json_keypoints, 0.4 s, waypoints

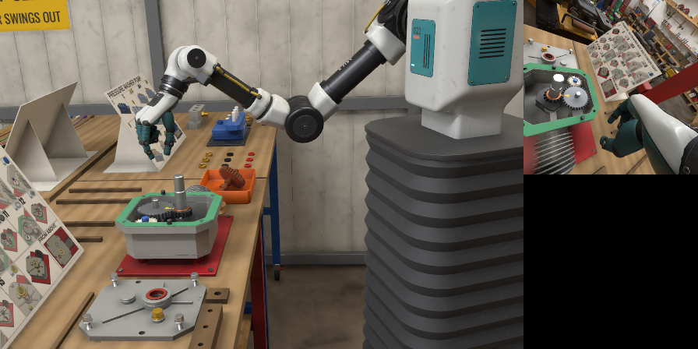R 594 -277 1079, 0 0 -100, 90 43 0, 14, tips 15 26 125, 15 68 125, 7 43 74, -10 40 66, -21 39 60. Base. Camera 680 1001 1442, -24 -91 -32, -96 27 -4
{"arm": {"points": [593.8, -276.3, 1199.2, 578.3, -284.0, 1079.2, 609.5, -269.3, 1079.2], "thumb": [15.0, 26.3, 124.8], "index": [15.2, 68.1, 125.3], "middle": [6.5, 43.3, 73.6], "ring": [-9.8, 40.3, 66.1], "little": [-21.0, 39.1, 60.0]}, "base": [0.0, 0.0, 0.000]}

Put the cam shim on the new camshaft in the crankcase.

{"arm": {"points": [593.8, -276.5, 1199.1, 559.1, -293.1, 1079.1, 628.7, -260.3, 1079.1], "thumb": [15.0, -5.8, 124.5], "index": [14.6, 100.7, 125.2], "middle": [6.5, 43.4, 73.8], "little": [-20.7, 39.1, 60.1]}, "base": [0.0, -0.1, 0.000]}
